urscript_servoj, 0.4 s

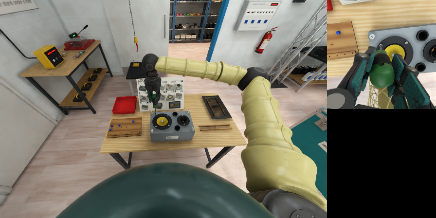R joints 91 31 96 112 -87 -96 105, 646 5 315, -1 -1 -100, -41 -91 1, 30. Torso joints 763. Base. Head -5 48. Camera 128 -8 790, 67 -6 -74, -9 -100 0
servoj([1.5825, 0.5395, 1.6687, 1.9472, -1.5190, -1.6758, 1.8385])
rq_move(186)
set_torso([0.763])
set_base([0.000, 0.000, 0.0000])
set_head([-0.0873, 0.8388])

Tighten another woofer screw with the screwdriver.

servoj([1.5746, 0.5471, 1.6610, 1.9580, -1.5322, -1.6652, 2.6736])
rq_move(255)
set_torso([0.769])
set_head([-0.0862, 0.8383])
